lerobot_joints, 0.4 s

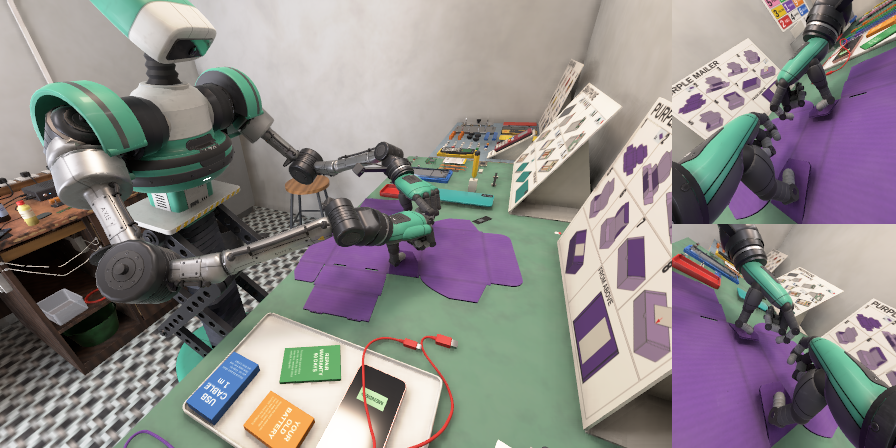R joints 52 27 -43 81 69 -44 -26, 636 -29 24, 25 32 -91, 58 71 40, 30, tips 16 16 107, 16 78 107, 6 43 74, -10 40 66, -21 39 60. L joints 42 18 -23 84 58 -55 -32, 636 58 25, 27 -31 -91, -61 68 -41, 30, tips 15 -15 107, 16 -78 107, 6 -43 74, -10 -40 66, -22 -39 60. Torso joints 230. Base. Camera 696 -570 395, -35 80 -49, 93 36 -8
{"right_j1.pos": 52.1, "right_j2.pos": 26.6, "right_j3.pos": -43.0, "right_j4.pos": 81.3, "right_j5.pos": 69.3, "right_j6.pos": -43.6, "right_j7.pos": -25.8, "right_grip.pos": 31, "right_thumb_x.pos": 16.2, "right_thumb_y.pos": 15.9, "right_thumb_z.pos": 106.9, "right_index_x.pos": 16.0, "right_index_y.pos": 77.8, "right_index_z.pos": 107.5, "right_middle_x.pos": 6.0, "right_middle_y.pos": 43.3, "right_middle_z.pos": 74.2, "right_ring_x.pos": -9.7, "right_ring_y.pos": 40.1, "right_ring_z.pos": 65.8, "right_little_x.pos": -21.4, "right_little_y.pos": 39.1, "right_little_z.pos": 59.7, "left_j1.pos": 41.7, "left_j2.pos": 17.8, "left_j3.pos": -22.9, "left_j4.pos": 84.0, "left_j5.pos": 58.0, "left_j6.pos": -54.9, "left_j7.pos": -31.9, "left_grip.pos": 32, "left_thumb_x.pos": 15.4, "left_thumb_y.pos": -15.2, "left_thumb_z.pos": 107.1, "left_index_x.pos": 16.0, "left_index_y.pos": -77.6, "left_index_z.pos": 107.4, "left_middle_x.pos": 6.0, "left_middle_y.pos": -43.3, "left_middle_z.pos": 74.0, "left_ring_x.pos": -9.8, "left_ring_y.pos": -40.1, "left_ring_z.pos": 65.9, "left_little_x.pos": -21.5, "left_little_y.pos": -39.4, "left_little_z.pos": 59.6, "t1.pos": 230.5, "forward.pos": 0.0, "left.pos": 0.0, "turn_left.pos": 0.0}

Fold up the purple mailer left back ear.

{"right_j1.pos": 54.8, "right_j2.pos": 33.1, "right_j3.pos": -41.9, "right_j4.pos": 85.8, "right_j5.pos": 74.1, "right_j6.pos": -54.1, "right_j7.pos": -26.6, "right_grip.pos": 31, "right_thumb_x.pos": 16.5, "right_thumb_y.pos": 15.5, "right_thumb_z.pos": 106.0, "right_index_x.pos": 16.0, "right_index_y.pos": 77.9, "right_index_z.pos": 107.5, "right_middle_x.pos": 6.0, "right_middle_y.pos": 43.3, "right_middle_z.pos": 74.6, "right_ring_x.pos": -9.7, "right_ring_y.pos": 40.1, "right_ring_z.pos": 66.2, "right_little_x.pos": -21.2, "right_little_y.pos": 38.9, "right_little_z.pos": 59.3, "left_j1.pos": 43.7, "left_j2.pos": 24.1, "left_j3.pos": -21.6, "left_j4.pos": 88.5, "left_j5.pos": 62.0, "left_j6.pos": -65.9, "left_j7.pos": -31.2, "left_grip.pos": 32, "left_thumb_x.pos": 16.5, "left_thumb_y.pos": -15.2, "left_thumb_z.pos": 107.1, "left_index_x.pos": 15.9, "left_index_y.pos": -76.9, "left_index_z.pos": 107.9, "left_middle_x.pos": 6.0, "left_middle_y.pos": -43.1, "left_middle_z.pos": 74.5, "left_ring_x.pos": -9.8, "left_ring_y.pos": -40.2, "left_ring_z.pos": 65.9, "left_little_x.pos": -20.7, "left_little_y.pos": -38.7, "left_little_z.pos": 60.2, "t1.pos": 230.5, "forward.pos": 0.0, "left.pos": 0.0, "turn_left.pos": 0.0}
